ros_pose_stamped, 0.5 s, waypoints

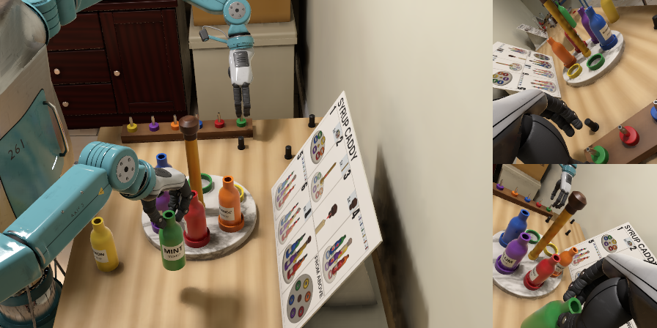R 432 -81 197, 1 -1 -100, 48 88 0, 14, tips 15 32 124, 23 61 125, 6 62 125. L 435 440 85, 0 0 -100, -37 93 0, 47, tips 15 -16 124, 24 -78 126, 6 -78 125. Base. Camera 789 -874 1026, -20 74 -64, 97 23 -4
right_pose: {position: {x: 0.4317, y: -0.0805, z: 0.1969}, orientation: {x: 0.249, y: 0.968, z: -0.002, w: 0.004}}
right_gripper: {position: 0.0144}
right_thumb: {thumb_x: 0.0152, thumb_y: 0.0321, thumb_z: 0.1240}
right_index: {index_x: 0.0233, index_y: 0.0610, index_z: 0.1250}
right_middle: {middle_x: 0.0059, middle_y: 0.0620, middle_z: 0.1251}
left_pose: {position: {x: 0.4348, y: 0.4403, z: 0.0848}, orientation: {x: 0.189, y: -0.982, z: 0.001, w: 0.001}}
left_gripper: {position: 0.0472}
left_thumb: {thumb_x: 0.0147, thumb_y: -0.0156, thumb_z: 0.1245}
left_index: {index_x: 0.0237, index_y: -0.0777, index_z: 0.1256}
left_middle: {middle_x: 0.0061, middle_y: -0.0780, middle_z: 0.1254}
base: {forward: 0.0000, left: 0.0000, turn_left: 0.000}

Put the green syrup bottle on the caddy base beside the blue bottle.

right_pose: {position: {x: 0.4082, y: -0.0530, z: 0.2645}, orientation: {x: 0.268, y: 0.963, z: -0.003, w: 0.001}}
right_gripper: {position: 0.0006}
right_thumb: {thumb_x: 0.0174, thumb_y: 0.0499, thumb_z: 0.1180}
right_index: {index_x: 0.0219, index_y: 0.0525, index_z: 0.1222}
right_middle: {middle_x: 0.0054, middle_y: 0.0523, middle_z: 0.1211}
left_pose: {position: {x: 0.4348, y: 0.4403, z: 0.0849}, orientation: {x: 0.189, y: -0.982, z: 0.001, w: 0.001}}
left_gripper: {position: 0.0476}
left_thumb: {thumb_x: 0.0148, thumb_y: -0.0161, thumb_z: 0.1245}
left_index: {index_x: 0.0237, index_y: -0.0770, index_z: 0.1257}
left_middle: {middle_x: 0.0061, middle_y: -0.0781, middle_z: 0.1254}
base: {forward: 0.0001, left: 0.0000, turn_left: 0.000}
